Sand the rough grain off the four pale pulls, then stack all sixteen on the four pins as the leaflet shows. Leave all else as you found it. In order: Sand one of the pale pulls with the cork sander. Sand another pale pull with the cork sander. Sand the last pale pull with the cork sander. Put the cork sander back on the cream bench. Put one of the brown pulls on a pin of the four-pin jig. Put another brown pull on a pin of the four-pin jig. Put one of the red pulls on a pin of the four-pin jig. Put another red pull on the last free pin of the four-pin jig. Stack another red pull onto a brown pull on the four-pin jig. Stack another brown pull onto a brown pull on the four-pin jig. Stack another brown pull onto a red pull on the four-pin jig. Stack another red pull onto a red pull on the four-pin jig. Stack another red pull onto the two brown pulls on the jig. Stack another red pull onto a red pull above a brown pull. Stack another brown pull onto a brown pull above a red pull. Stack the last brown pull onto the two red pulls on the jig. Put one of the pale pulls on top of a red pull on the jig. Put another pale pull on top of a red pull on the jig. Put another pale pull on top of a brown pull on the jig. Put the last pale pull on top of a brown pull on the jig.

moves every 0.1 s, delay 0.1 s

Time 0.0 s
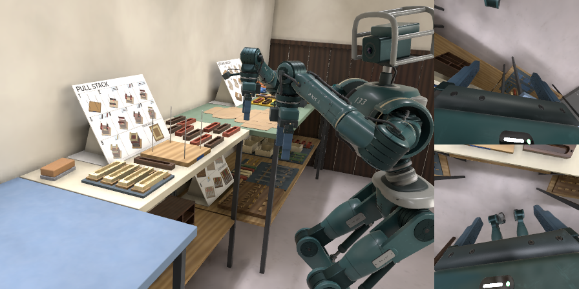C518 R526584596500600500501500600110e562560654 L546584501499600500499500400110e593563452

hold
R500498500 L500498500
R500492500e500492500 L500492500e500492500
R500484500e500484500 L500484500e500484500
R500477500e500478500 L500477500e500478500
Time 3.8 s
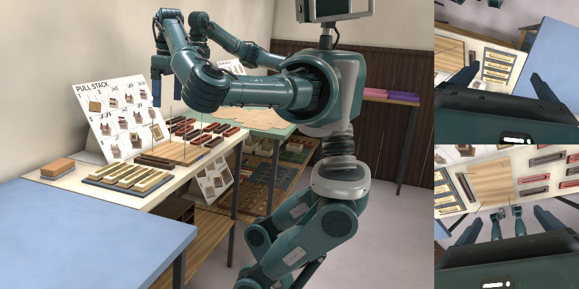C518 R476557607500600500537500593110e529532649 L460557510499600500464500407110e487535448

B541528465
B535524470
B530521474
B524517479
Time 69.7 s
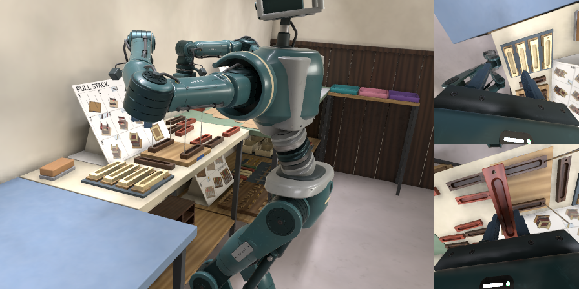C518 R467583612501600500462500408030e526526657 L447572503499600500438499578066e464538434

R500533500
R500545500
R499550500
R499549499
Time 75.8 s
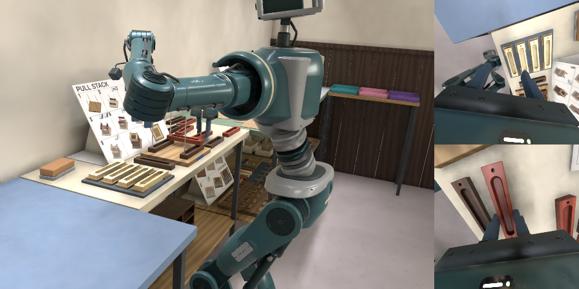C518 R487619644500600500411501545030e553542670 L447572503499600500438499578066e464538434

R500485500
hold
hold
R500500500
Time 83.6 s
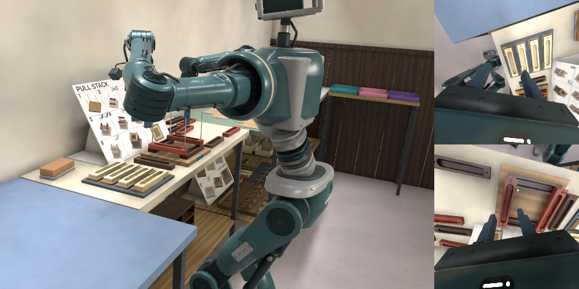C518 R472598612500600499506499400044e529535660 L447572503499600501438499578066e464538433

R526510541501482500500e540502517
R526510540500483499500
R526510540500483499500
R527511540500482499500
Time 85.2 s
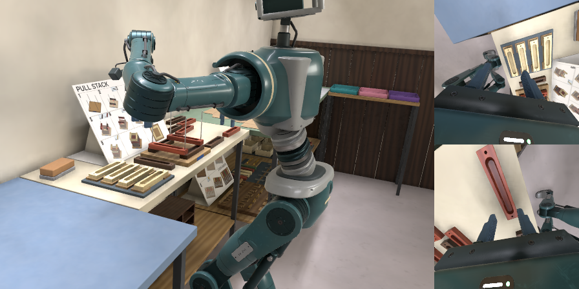C518 R514615675501600500585499447044e586542670 L447572503499600500438499578066e464539434

R508505512500492500500
R503503506500495500500
R501502502
Re500497501
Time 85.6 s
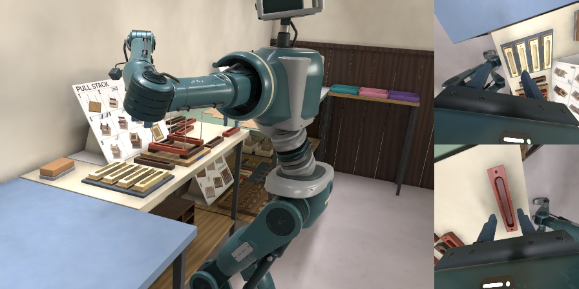C518 R518618680500600499591500458044e589543669 L447572504499600500438499578066e464539434

hold
hold
hold
R499504499500499500500
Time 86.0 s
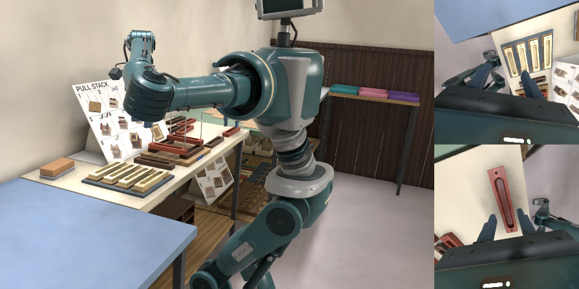C518 R518618680500600500591500458044e589542669 L447572503499600500438499578066e464538434

R499509498
R500513498
R500514499
R500511500
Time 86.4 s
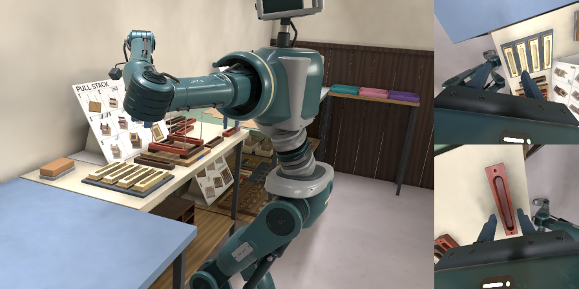C518 R518622680500600500591499459044e588543669 L447572504499600500438499578066e464538434

R500507500500500500475
R500504500
hold
hold
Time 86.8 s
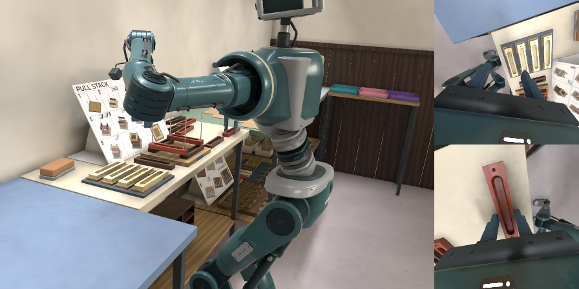C518 R518625680500600500591499459031e587543670 L447572503499600500438499578066e464538434

R500499500
R500490500
R500480500
R500473500
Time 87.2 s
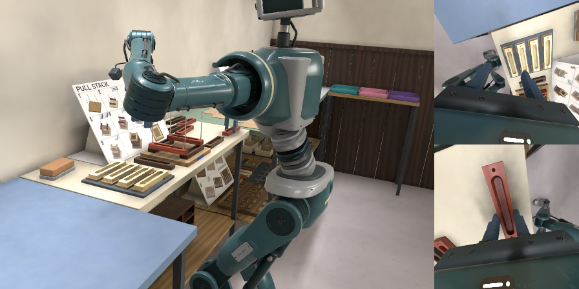C518 R518622680500600500591500459029e587543670 L447572504499600500438499578066e464538434

R500472500
R501477500
R501485500
R500493500
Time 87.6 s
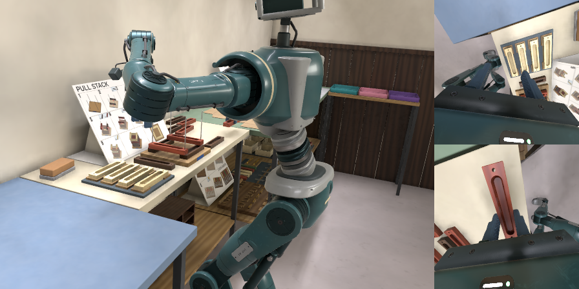C518 R518612680500600500591500459029e590541669 L447572503499600500438499578066e464538434

hold
hold
hold
R494497492
R486493483
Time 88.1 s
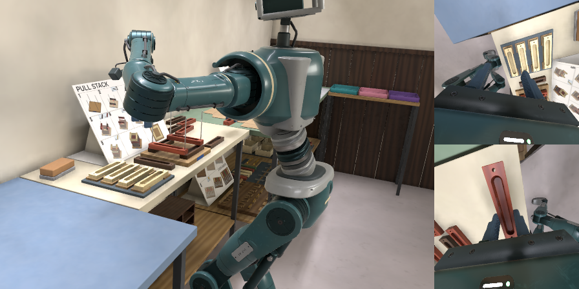C518 R518611680500600499591499459029e590541669 L447572504499600500438499578066e464538434

R479489474
R476486470e479493505 Le500500501
R473484465500499500500
R470483461
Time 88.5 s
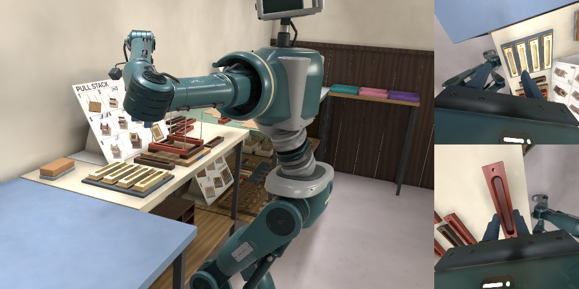C518 R510607670500600500591499459029e584540670 L447572504499600500438499578066e464539434

R469483459
R467482458
R467482457
R466482456500499501500e455488496
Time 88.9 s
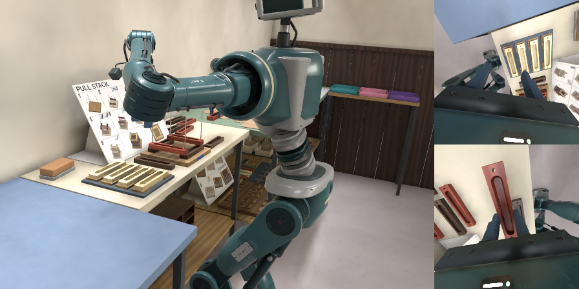C518 R497600653501600500591499459029e569537672 L447572504499600500438499578066e464539434

R466481456
R466481456
R467481456499499500500
R467482456
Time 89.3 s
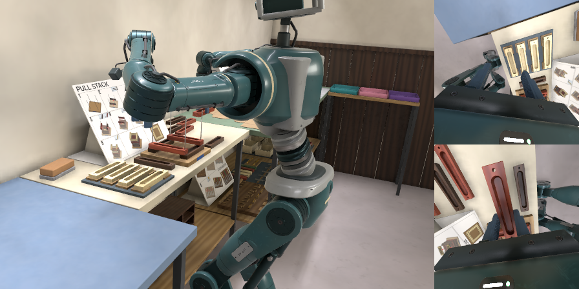C518 R483592635500600500592500460029e549532669 L447572503499600500438499578066e464538434

R467482457
R467482458e457487476
R469483461e461487474
R472484463
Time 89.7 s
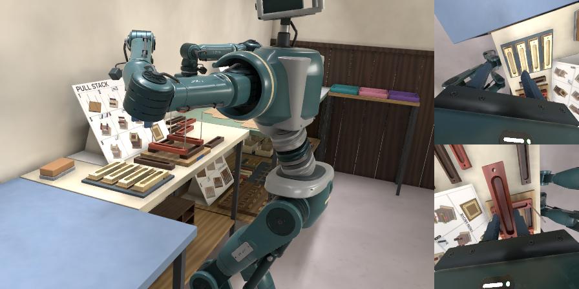C518 R469584617501600500592499461029e530528660 L447572504499600500438499578066e464538434

R475486467500499501500
R478488472
R483491479
R489494486499500500500
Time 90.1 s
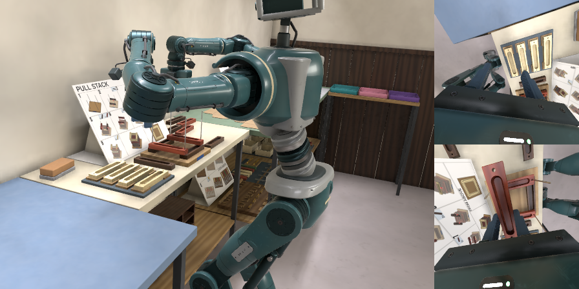C518 R458578603500600500592500462029e517524649 L447572503499600500438499578066e464539434

R495497493
R498499498
hold
hold
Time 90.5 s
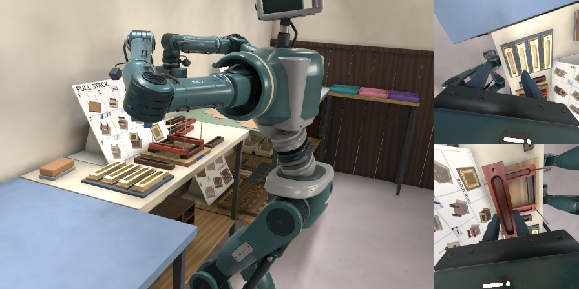C518 R455577599500600499592499462029e514524646 L447572504499600500438499578066e464539434

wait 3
R490501499
R479503498
R477506497
R483508498
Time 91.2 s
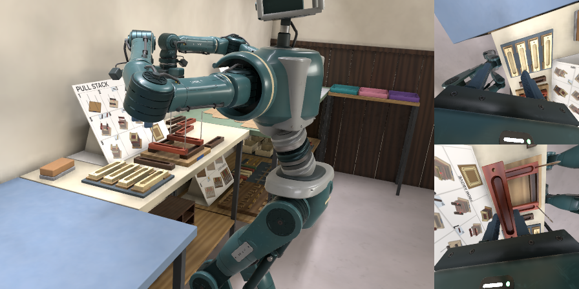C518 R451577599500600499592499462029e511524643 L447572504499600500438499578066e464539434

R491508499
R497507500
R500508500
R500510500
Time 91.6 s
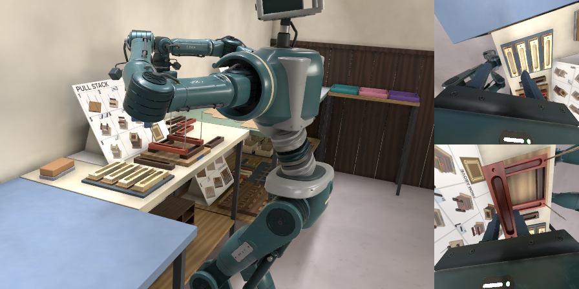C518 R446580599500600499592500462029e508526640 L447572504499600500438499578066e464539434

R500514500
R500520500
R500529500
R500538500
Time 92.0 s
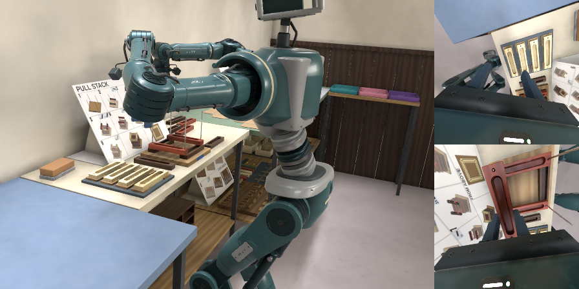C518 R446586599500600499592500462029e508529641 L447572503499600500438499578066e464539434

R500542500
R500541500
R500535499
R500528499
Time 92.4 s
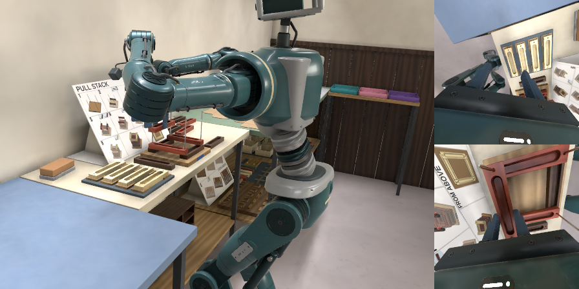C518 R447603599500600499592499462029e507538641 L447572504499600500438499578066e464539434

R500518500
R500510500500500500515
hold
R499501500
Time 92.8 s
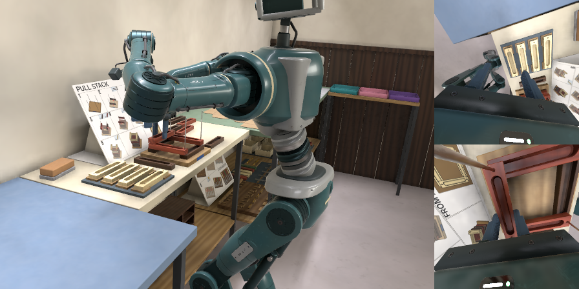C518 R447612598500600500593500462034e507542640 L447572504499600500438499578066e464539434

hold
R500500500
hold
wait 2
R500491500
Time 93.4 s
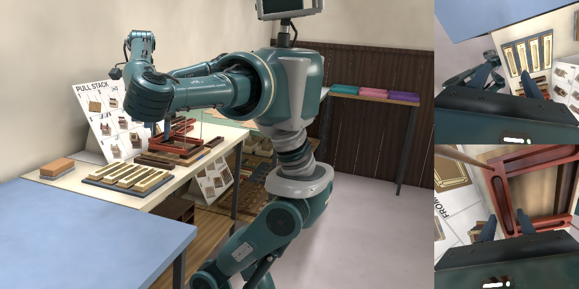C518 R447612598500600500593500462044e507542640 L447572503499600500438499578066e464539434

R500480500
R500468500
R502463501
R507467503e505479505
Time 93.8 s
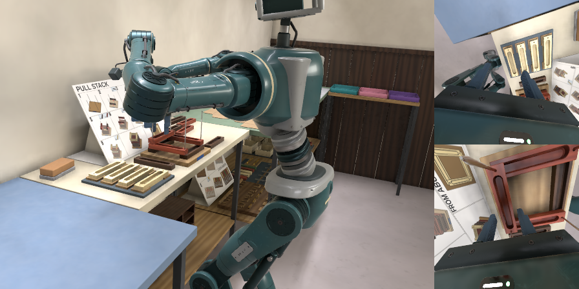C518 R446604598500600499592500462044e507539641 L447572503499600500438499578066e464539434

R513475505
R519485508
R522491510
R525496512
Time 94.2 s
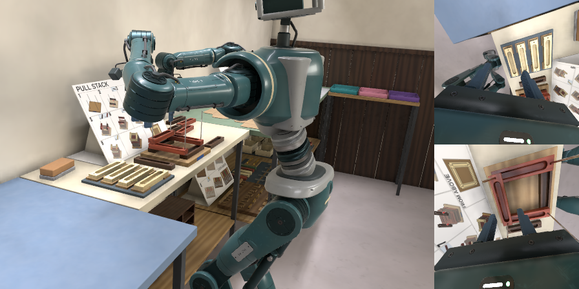C518 R451593600500600500592500462044e511532645 L447572503499600500438499578066e464539434

R527500513
R528504515
R528507518
R527509520501500500500
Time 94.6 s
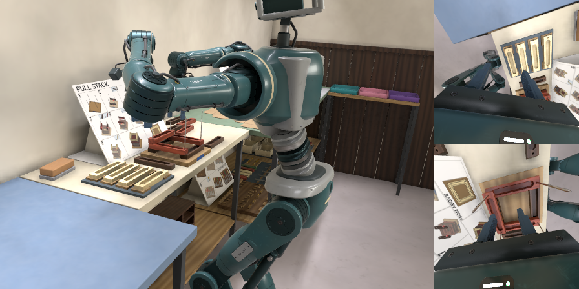C518 R462593606500600499592500462044e520531653 L447572503499600500438499578066e464539434

R527511521
R526513522
R525515522
R524516522
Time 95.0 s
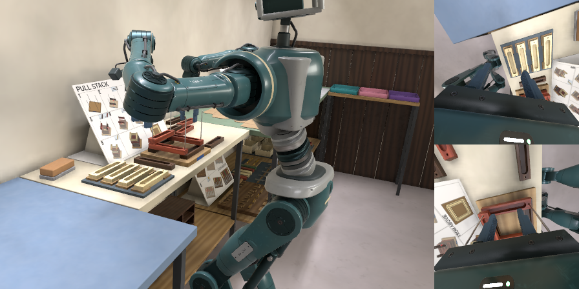C518 R474597614500600500592500462044e531533661 L447572503499600500438499578066e464539434

R524516521
R523517521
R522518520e526505509
R521518518
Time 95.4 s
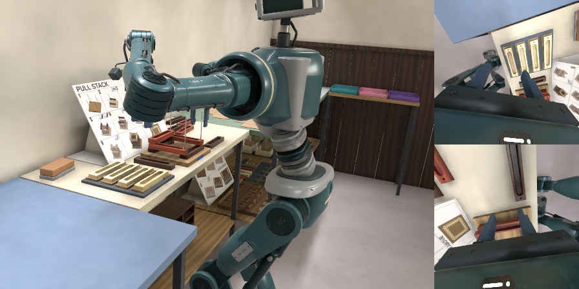C518 R484604623500600500592500462044e543537667 L447572503499600500438499578066e464539434

R521517516
R519517514
R518517511
R515516508
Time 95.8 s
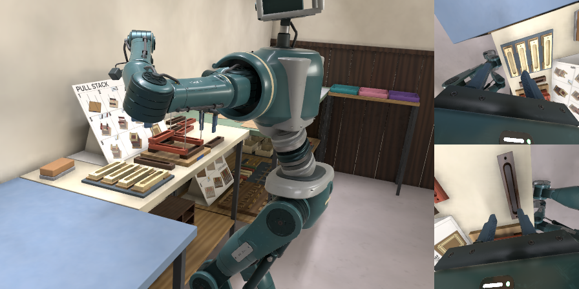C518 R493611630500600499592500462044e553539670 L447572503499600500438499578066e464539434

R512513504
R508510502
R504507500
hold
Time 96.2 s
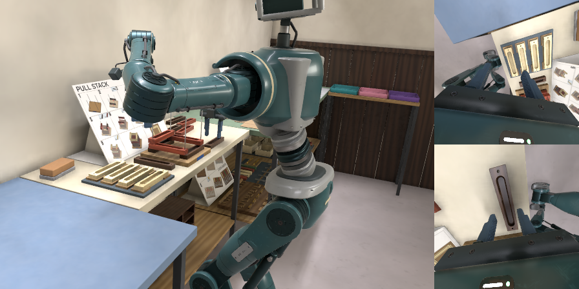C518 R498617632500600499592500462044e559542671 L447572504499600500438499578066e464539434

hold
R500500500
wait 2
R500504500
R500509499
